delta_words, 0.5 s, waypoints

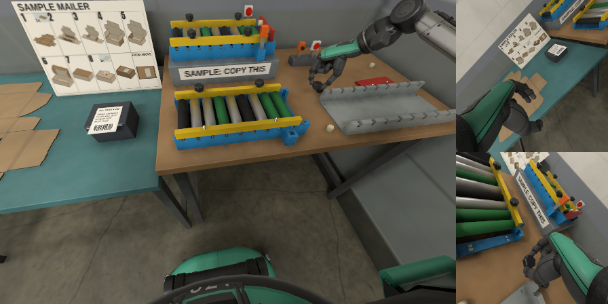R 308 302 500, 0 100 0, -75 0 66, 13, tips 15 28 124, 16 66 125, 7 44 63, -10 42 57, -22 41 51. L -586 180 22, 0 100 1, -2 1 -100, 46, tips 15 -16 124, 24 -78 126, 7 -77 125, -10 -40 66, -22 -39 59. Base. Head -10 45. Camera 1243, 2 82 58, 100 -3 0

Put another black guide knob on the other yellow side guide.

R left 70 up 30 near 71 cw 2 close 13t501517495i502484495m500500499r500500500l500500500 L right 0 close 1t500499500i500500500m500500500r500500500l500500499 B500500500 E499500
